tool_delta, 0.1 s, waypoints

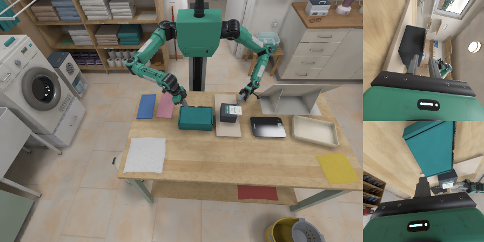R -13 884 750, 43 89 -12, 26 0 96, 0. L 375 1017 894, -66 0 -75, 0 -100 0, 28. Base. Camera 1988, -4 81 58, 100 5 0

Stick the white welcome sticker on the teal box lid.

R499500499 L505500506500500500503 B500500500
